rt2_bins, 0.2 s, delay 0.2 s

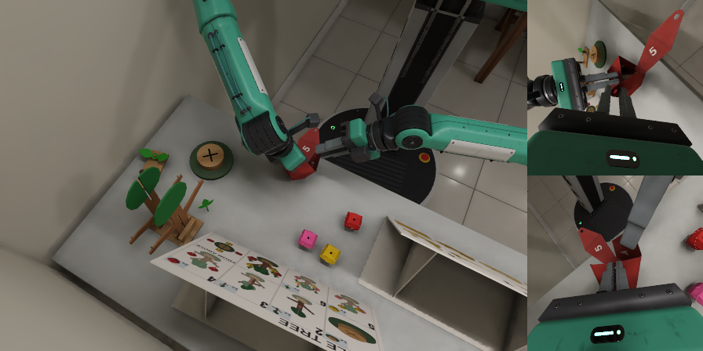R 455 -239 87, -40 30 -87, 60 80 0, 5. L 441 -186 121, 23 -77 -60, -18 57 -80, 16. Base. Camera 918 -153 888, -42 -16 -89, -37 93 1

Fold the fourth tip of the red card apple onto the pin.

0 128 128 128 128 128 128 255 129 121 126 147 134 128 221 128 128 128
